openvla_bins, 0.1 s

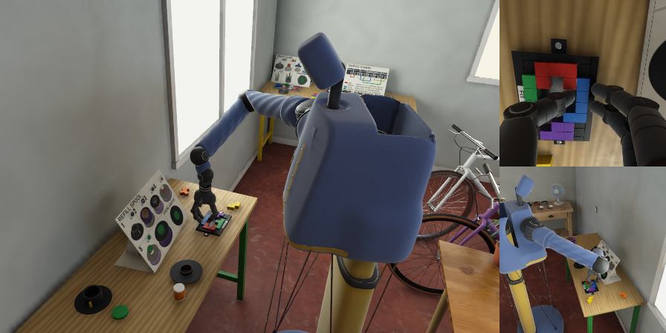R -229 264 1897, -8 85 52, -95 -22 23, 24, tips 0 -24 177, 15 22 178, -15 22 178. Base. Camera 1230, 5 -86 -50

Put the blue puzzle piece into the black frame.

128 118 125 126 128 133 58 128 123 128 128 133 128 128 133 128 128 128 128
